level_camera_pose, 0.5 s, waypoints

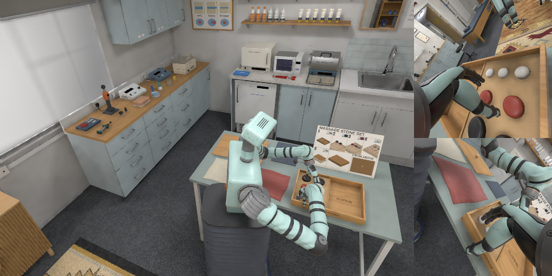R 483 1165 991, -1 100 -1, 8 1 100, 64, tips 13 1 105, 18 78 106, 4 77 105. L 595 1192 1162, 0 100 0, -43 0 90, 64, tips 13 -1 105, 18 -78 105, 3 -78 105. Base. Camera 1296, -4 57 82, 100 6 0
R621791498499600499508501600064t500500500i500500500m500500500 L649798541500600500457500590064t500500500i500500500m500500500 B500500500

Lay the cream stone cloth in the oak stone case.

R614797528499600500458500591064t500499500 L659797548500600500458500591065 B499500501
